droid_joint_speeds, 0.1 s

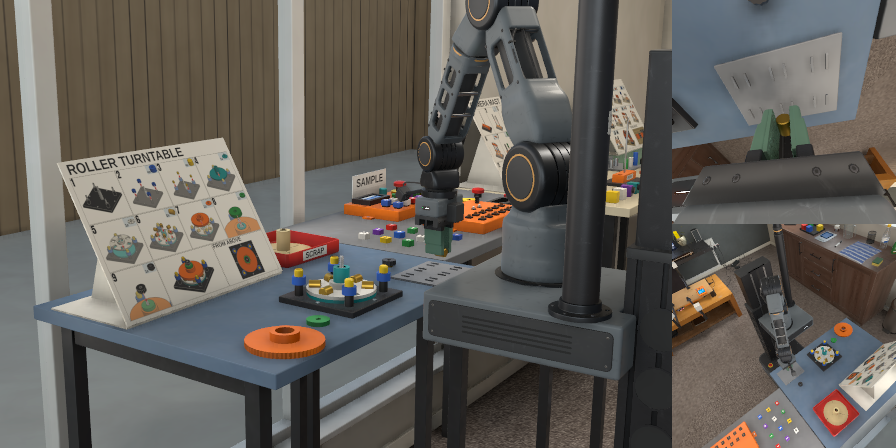R joints 32 22 131 -1 27 -27, 346 -177 60, 0 0 -100, -7 -100 0, 17. Torso joints 490. Base. Camera -470 1409 496, 54 -81 -22, -83 -56 0

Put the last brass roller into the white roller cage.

[-0.67, -0.41, 0.23, -0.04, 0.17, 0.89, 1.00, 0.000, 0.000, 0.000, 0.00]
